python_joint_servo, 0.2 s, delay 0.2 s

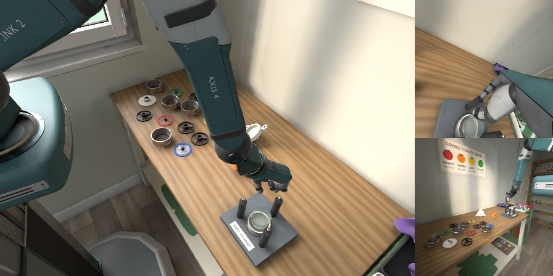R joints 22 53 112 -22 3, 565 -189 146, 3 3 -100, 91 -42 1, 15, tips 15 25 124, 16 68 125, 7 43 74. Torso joints 823. Camera 259 -436 718, 30 62 -72, 90 -43 0
arm.servo_j([0.389, 0.917, 1.956, -0.391, 0.057])
arm.gripper.move(0.015)
arm.move_thumb(0.015, 0.025, 0.124)
arm.move_index(0.016, 0.068, 0.125)
arm.move_middle(0.007, 0.043, 0.074)
torso.move(0.823)

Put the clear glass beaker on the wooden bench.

arm.servo_j([0.470, 1.002, 1.886, -0.400, 0.146])
arm.move_thumb(0.015, 0.026, 0.124)
arm.move_index(0.016, 0.067, 0.125)
arm.move_middle(0.006, 0.043, 0.074)
